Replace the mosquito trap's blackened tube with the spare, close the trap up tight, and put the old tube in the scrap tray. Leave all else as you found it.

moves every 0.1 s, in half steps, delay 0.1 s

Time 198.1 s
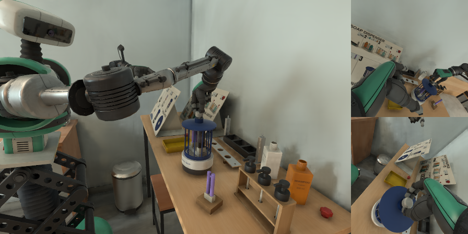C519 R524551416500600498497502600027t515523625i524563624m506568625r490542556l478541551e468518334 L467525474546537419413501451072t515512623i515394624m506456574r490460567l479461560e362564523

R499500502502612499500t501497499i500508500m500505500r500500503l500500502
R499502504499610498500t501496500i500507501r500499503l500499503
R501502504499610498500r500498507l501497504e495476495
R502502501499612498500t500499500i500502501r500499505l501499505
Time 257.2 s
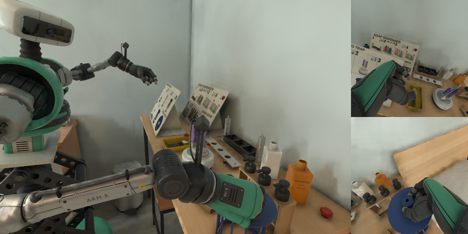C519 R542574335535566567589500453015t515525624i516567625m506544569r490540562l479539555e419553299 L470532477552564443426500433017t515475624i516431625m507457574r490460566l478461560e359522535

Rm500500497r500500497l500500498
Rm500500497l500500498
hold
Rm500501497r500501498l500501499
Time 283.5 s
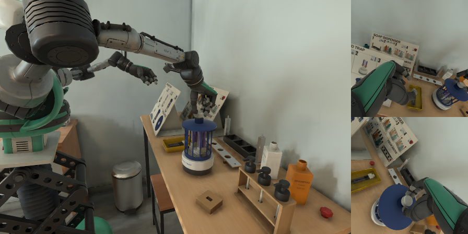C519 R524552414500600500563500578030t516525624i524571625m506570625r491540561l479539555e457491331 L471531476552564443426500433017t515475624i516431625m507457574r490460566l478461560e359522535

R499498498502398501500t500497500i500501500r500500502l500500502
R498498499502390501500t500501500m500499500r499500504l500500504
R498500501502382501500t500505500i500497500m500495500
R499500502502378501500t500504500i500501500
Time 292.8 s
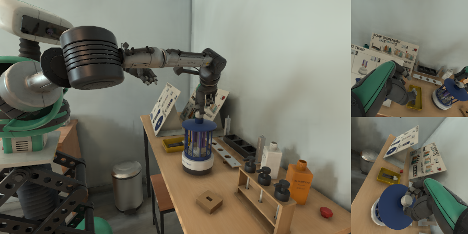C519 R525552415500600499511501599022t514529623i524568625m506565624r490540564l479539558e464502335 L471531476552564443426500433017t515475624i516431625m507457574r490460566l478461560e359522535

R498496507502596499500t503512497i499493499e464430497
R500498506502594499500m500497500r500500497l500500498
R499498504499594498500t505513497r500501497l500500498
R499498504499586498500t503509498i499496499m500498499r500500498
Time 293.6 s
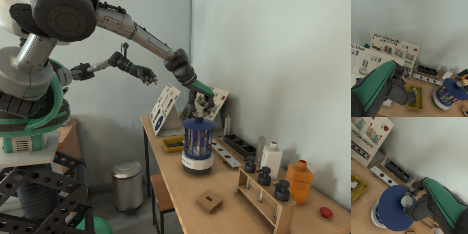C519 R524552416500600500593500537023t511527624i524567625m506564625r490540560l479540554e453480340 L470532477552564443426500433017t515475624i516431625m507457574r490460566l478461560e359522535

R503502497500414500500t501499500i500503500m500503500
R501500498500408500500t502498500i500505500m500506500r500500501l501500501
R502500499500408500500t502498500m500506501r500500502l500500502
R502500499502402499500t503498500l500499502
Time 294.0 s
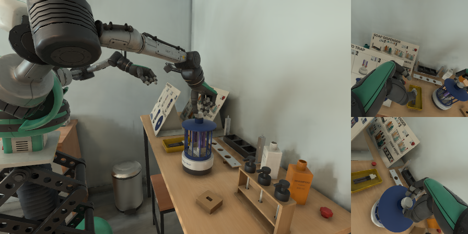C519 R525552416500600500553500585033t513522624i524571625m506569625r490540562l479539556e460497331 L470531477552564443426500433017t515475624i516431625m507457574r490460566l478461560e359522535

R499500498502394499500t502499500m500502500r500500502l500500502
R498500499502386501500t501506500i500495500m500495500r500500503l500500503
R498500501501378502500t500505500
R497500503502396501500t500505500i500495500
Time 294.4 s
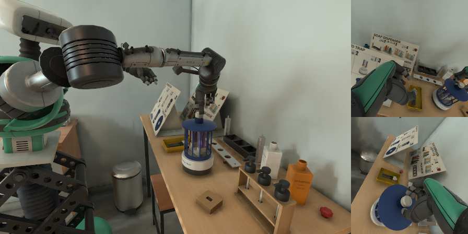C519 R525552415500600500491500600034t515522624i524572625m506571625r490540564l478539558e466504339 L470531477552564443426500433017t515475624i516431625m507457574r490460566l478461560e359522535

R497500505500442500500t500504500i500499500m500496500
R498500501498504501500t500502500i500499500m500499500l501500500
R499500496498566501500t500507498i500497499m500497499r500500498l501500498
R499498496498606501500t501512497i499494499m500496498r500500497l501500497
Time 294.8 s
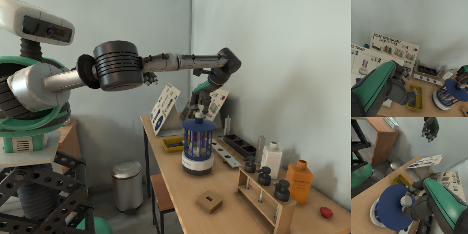C519 R525552416500600500456500590025t515527624i524568625m506565625r490540566l479539560e469506347 L471532477552564443426500433017t515475624i516431625m507457574r490460566l478461560e359522535

R498498499500618500500t502512497
R499498502502614499500t503512497i499491498m500494498r500500497l501500497
R497498505502604499500r500500497
R498498507500598500500t503513497l500500498
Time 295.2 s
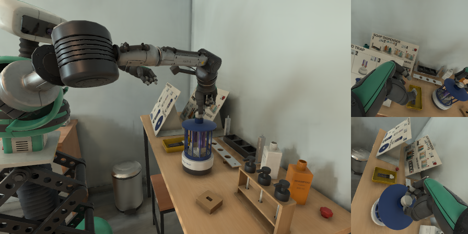C519 R525552415499600500533500594021t514529624i524567625m506562624r490540562l479539556e461498331 L470531476552564443426500433017t515475624i516431625m507457574r490460566l478461560e359522535

R498498507499594498500m500497499r500500497l500500498e464416520
R500498506499594498500t504514496l500500498
R499498504499590498500t504512497i499494498
R501498502499564498500t502505499i499498499m500499499r500501500l501500500e482446550
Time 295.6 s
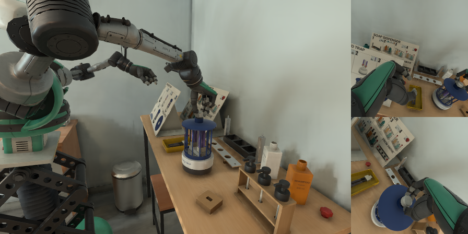C519 R525552415499600500584500554020t513529624i524566625m506562624r491540559l479539553e454481338 L470531476552564443426500433017t515475624i516431625m507457574r490460566l478461560e359522535

Rt500499500i500501500m500501500r500500502l500500501e498488517
R502500499500480500500t500499500i500501500e516538467
R502500499500440500500t501498500i500502500m500502500r500500501l500500501
R503500497500418500500t501499500i500503500m500502500
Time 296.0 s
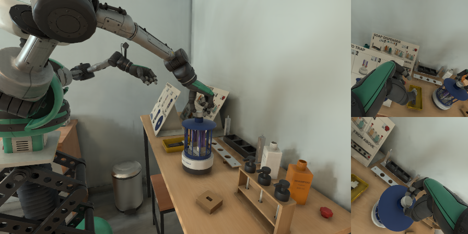C519 R524552416500600500591500542024t512526624i524567625m506563624r491540560l479539554e454482338 L470532477552564443426500433017t515475624i516431625m507457574r490460566l478461560e359522535

R501500498502410499500t502498500i500505500m500505500
R502500499502408499500t502497500m500507501r500500502l500500502
R502500499502404499500m500506501r499501504l500499502
R499500498500398500500m500504501l500499502
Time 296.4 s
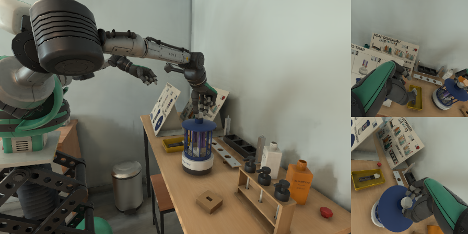C519 R525552416500600500550500586033t514522624i524572625m506569624r491540561l479539555e460497331 L470531477552564443426500433017t515475624i516431625m507457574r490460566l478461560e359522535

R499498498500392500500t501500500r500500503l500500502
R498498501502384499500r500500502
R497500503502386499500l501500502
R497502503502424501500r500500501
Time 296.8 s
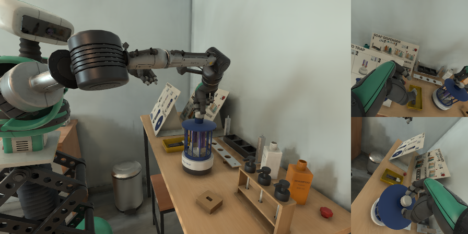C519 R525552415501600500468500595037t515521624i524572625m506572625r490540565l478539558e470506348 L470531477552564443426500433017t515475624i516431625m507457574r490460566l478461560e359522535

R497502503501468502500l500500501
hold
hold
hold
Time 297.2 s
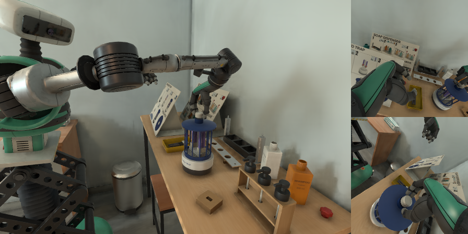C519 R525552416500600501446499584036t515521624i524572625m506572625r490540566l479539559e471508353 L471532477552564443426500433017t515475624i516431625m507457574r490460566l478461560e359522535

hold
Rt500505500i500496500m500495500
R500498500
R499498498t500505500i500496500m500495500
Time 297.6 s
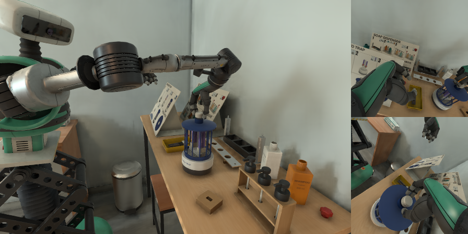C519 R525552416500600501446499584035t515522624i524572625m506571626r490540566l478539559e471507353 L471532477552564443426500433017t515475624i516431625m507457574r490460566l478461560e359522535

R499498498498508501500t500504500i500496500m500496500
R501500498498550501500t500504500i500496500
R502500499498594499500t500502499i499499500m500498499
R499498498499614498500t501507498i499497499m500497498r500500498l501501499
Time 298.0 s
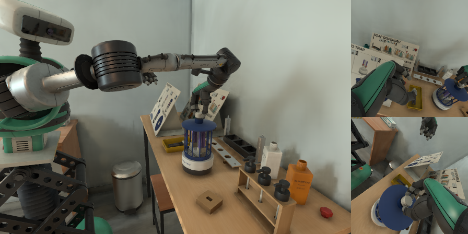C519 R525552416500600499458500591025t515527625i524567625m506565626r490540566l478539559e470506349 L471532477552564443426500433017t515475624i516431625m507457574r490460566l478461560e359522535

R498498499502616499500t502512496i498494498m500495497r500500497l501501497
R499498502504608499500t502512497i499493498m500495498
R499496504502600499500t503512497i499492498r500500497l501500498
R500496506501594498500r500500497l500500498
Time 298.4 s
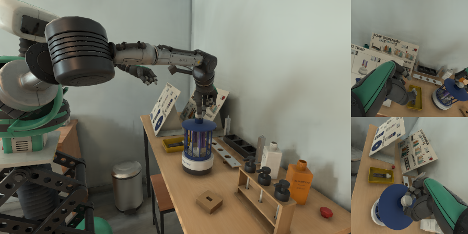C519 R525553415499600500535501594022t514528624i524567625m506563624r490540563l479540557e461499331 L470531476552564443426500433017t515475624i516431625m507457574r490460566l478461560e359522535

R500496506499594498500l500500498
R499496504499592498500t503513497i499494499r500500497l500500498
R501496504499576498500t502507499i499497500m500498500r500500499
R501496504499544498500t500501500i500499500m500499500r500500501l500500501e492470531
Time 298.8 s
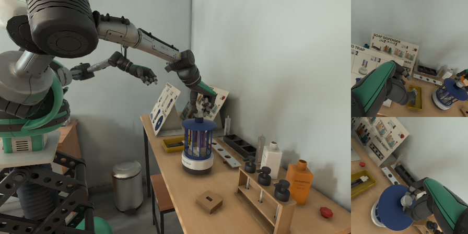C519 R525552415499600500589500547021t514528624i524567625m506563624r490540560l479540554e454482338 L470531477552564443426500433017t515475624i516431625m507457574r490460566l478461560e359522535

R501498502500500500500t500499500i500501500m500501500
R502500499500454500500t501499499i500502499m500502499
R501500498500424500500t501499500i500503500m500503500
R501500498500412500500t501499500i500503500m500503500
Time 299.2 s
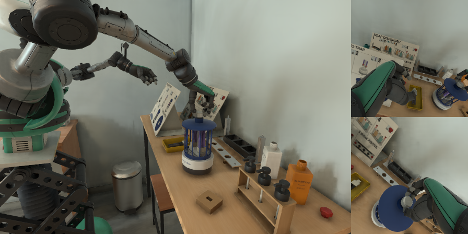C519 R525552416499600500587500549026t512525624i524568625m506564624r491540561l479540555e455484336 L470532477552564443426500433017t515475624i516431625m507457574r490460566l478461560e359522535

R501498498502408499500t501499500i500503500m500504500
R502500499502406499500i500501500
R501500498502400499500
R499500498500392500500t501501500m500502501r500500505l500499504
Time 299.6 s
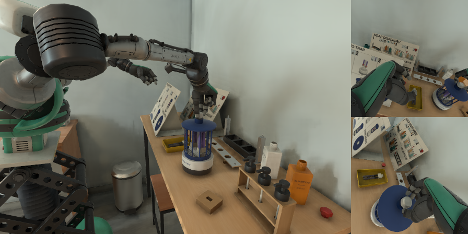C519 R525552415500600500541500591032t514522624i524571625m506568624r490540561l479540555e461498331 L470531477552564443426500433017t515475624i516431625m507457574r490460566l478461560e359522535

R498498501500382500500t501505500i500496500m500498501
R497500503502378501500
R497500503502410501500t501504500i500501500m500496500
Rt500499500i500499500m500501500
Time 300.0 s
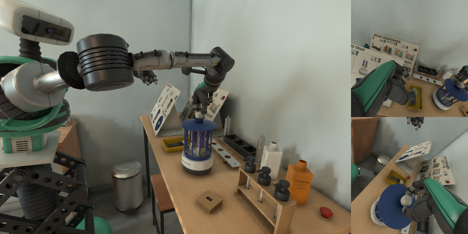C519 R525552415501600500463500593028t515526624i524570625m506568625r491540566l478539559e469506346 L470531477552564443426500433017t515475624i516431625m507457574r490460566l478461560e359522535

R498500499498524501500t500504499i499497499m500499499r500500499
R499500498496580501500t501510498i499493499m500496499r500500497l501501498
R499498496498612501500t501513497i499493499m500494499
R498498499500618500500t502511497i499493498r500500497l501501497
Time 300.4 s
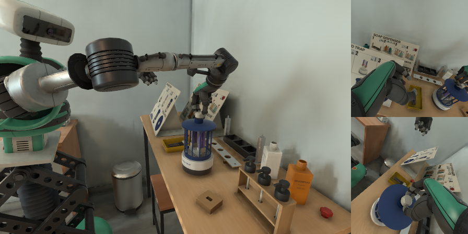C519 R525552415500600499470501595024t514528624i524569625m506565624r491540565l479539559e469505345 L471532477552564443426500433017t515475624i516431625m507457574r490460566l478461560e359522535

R499498502502612499500t502511497i499490498m500495499r500500497
R499498504502602499500t503512497l500500498
R498498507502596499500i499492499m500497499r499500497l500500498
R498498507501594498500l500500498e465416524
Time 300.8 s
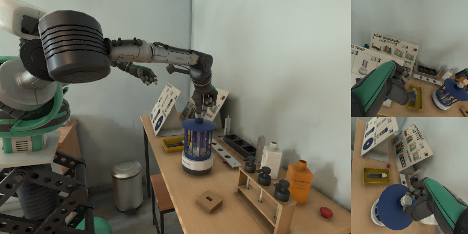C519 R525552415499600500553500585021t514528624i524567625m506562624r491540561l479540555e459494331 L470531476552564443426500433017t515475624i516431625m507457574r490460566l478461560e359522535

R499498504499594498500r500500497l500501498
R501498502500586500500t503510498i499495499l500500499e476426558
R501498504500556500500t501503500i500499500m500499500r500500501l500500501e491464537
R501500502499516498500t500499500i500501500m500501500
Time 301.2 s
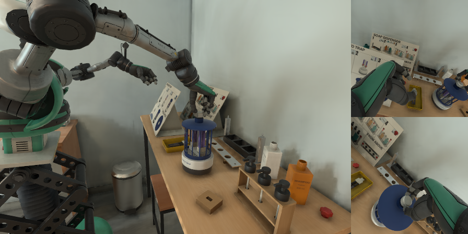C519 R524552415499600501592500539022t513528624i524567626m506563624r490540558l478540553e454481339 L470531477552564443426500433017t515475624i516431625m507457574r490460566l478461560e359522535

R502500499499466498500t501499500i500501500
R502500499500430500500t501499500i500502500m500502500
R501500498500414500500t502499500i500503500m500503500
R502500499500408500500t502497499i500505499m500507500r500500501l501500501
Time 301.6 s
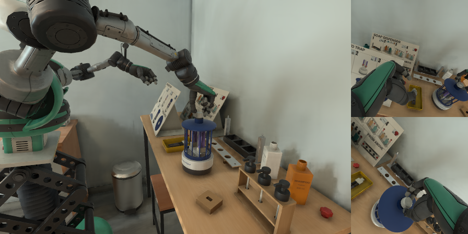C519 R524552415499600500582500557027t512524625i524568626m506564624r490540560l478540555e456486334 L470531477552564443426500433017t515475624i516431625m507457574r490460566l478461560e359522535

R502500499500406500500i500504500m500507501r500500503l500500502
R501500498502402499500t501497500r500501503
R499500498502394499500t501499500r500501503l500500502
R498500499502386499500t501505501i500494500m500495500r500500504l501499503
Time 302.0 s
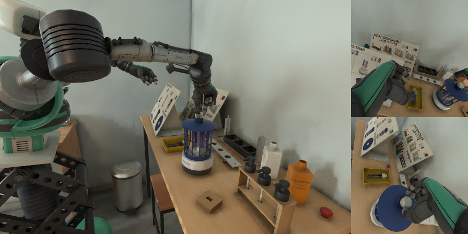C519 R525552415500600500521500598037t514520624i524573626m506572625r490540563l478540556e464502334 L471532477552564443426500433017t515475624i516431625m507457574r490460566l478461560e359522535

R498500501501378502500l501499503
R497500503501398502500i500493500m500495500
R497500505501442502500t500505500i499498499m500497500
R498500501500504500500t500503499i499497499m500499499r500500499
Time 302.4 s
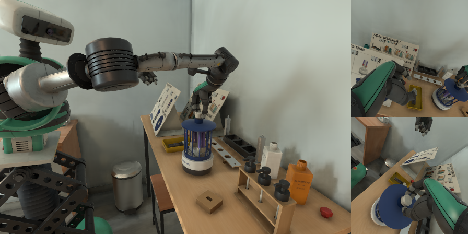C519 R525552416500600501449500586027t515525625i524568626m506566625r490540566l479539560e471507353 L471532477552564443426500433017t515475624i516431625m507457574r490460566l478461560e359522535

R499500496498566501500t500507498i499495499m500498499r500500498l500500498
R498498494498606501500t501509497i499494498m500497498r500500497
R499498498500618500500t502510498i499493499m500496499r500500497l501500497
R499498502502614499500t503510498i499491498m500496499r500500497
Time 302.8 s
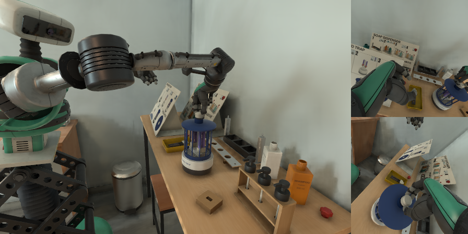C519 R525552415500600499495501600022t514529624i524568625m506564624r490540564l479539558e465503336 L471531476552564443426500433017t515475624i516431625m507457574r490460566l478461560e359522535

R499498502502604499500t503510497r500500497l501501497
R499498504502596499500t503514497i499491498m500496499r500500497
R500498506499594498500t503514496r500500497l500500498e465420517
R498498507499594498500r500500497l500500498
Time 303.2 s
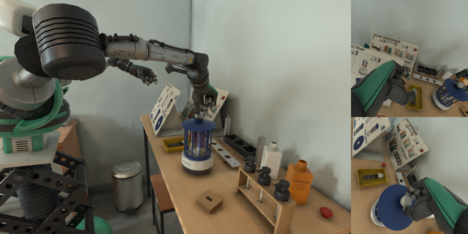C519 R525552415499600500556500583021t514528624i524566625m506562624r490540561l479540555e459495330 L470531476552564443426500433017t515475624i516431625m507457574r490460566l478461560e359522535

R499498504499592498500t504512497i499493498m500498499
R501498502500564500500t502505499i499497499m500499499r500501500l500501500e485450545
Rt500499500i500501500m500501500r500500502l500500501e500490515
R502500499500480500500t500499500i500501500m500501500e517540469
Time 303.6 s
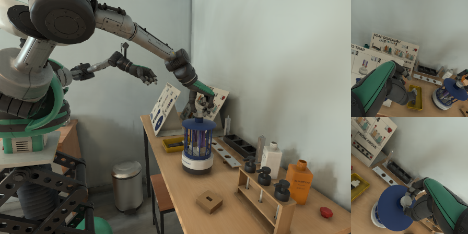C519 R524552415500600501592500539022t513528624i524566625m506562624r491540558l479540553e454480339 L470531477552564443426500433017t515475624i516431625m507457574r490460566l478461560e359522535

R502500499499440498500t501499500i500502500m500502500
R501500498499416498500t502499500i500503500m500502500
R502500499500408500500t502498500i500505500m500505500l501500501
R502500499500408500500t501497500m500507501r500500502l500500502
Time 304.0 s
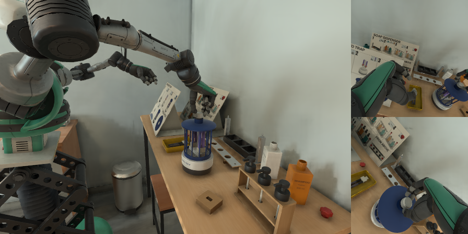C519 R524552415500600500575500566028t514523624i524568625m506564624r491540560l479540554e457490332 L470531476552564443426500433017t515475624i516431625m507457574r490460566l478461560e359522535

R502500499502406499500t501496500i500503500m500507501r499501504
R499500498502398499500t501498500
R498500499501392502500t501500500r500500503l500500502
R498500501501384502500t500501500r500500502
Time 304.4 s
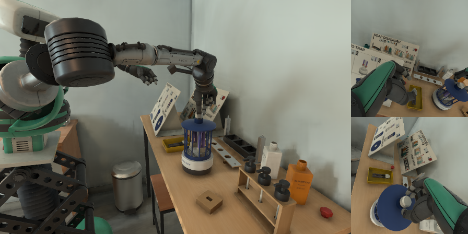C519 R525552415501600500518500598038t515520624i524573625m506572625r490541564l478540556e463502333 L470532477552564443426500433017t515475624i516431625m507457574r490460566l478461560e359522535

R497500505502386501500l500500502
R495500505502422501500r500500501
Rl500500501
hold
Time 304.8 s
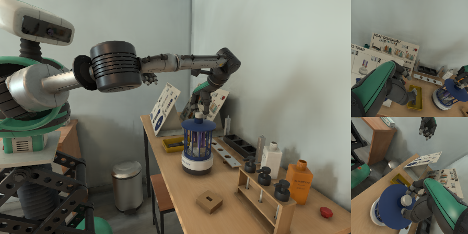C519 R525552416500600501449499586037t515521624i524573625m506572625r490540566l478540558e471507352 L471532477552564443426500433017t515475624i516431625m507457574r490460566l478461560e359522535

hold
Rl501499501
hold
Rt500505500i500495500m500496500
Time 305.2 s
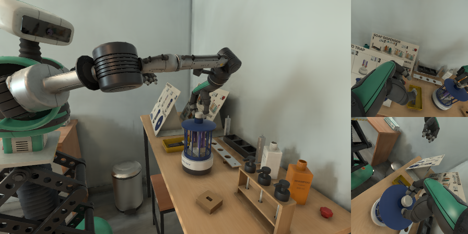C519 R525552415500600501447499585037t515521624i524573626m506572625r490540566l478540559e471508353 L470531476552564443426500433017t515475624i516431625m507457574r490460566l478461560e359522535

R498502501
Rt500505500i500494500m500496500
Rt500504500i500495500m500496500
R500500500500526500500t500501500i500499500m500498500
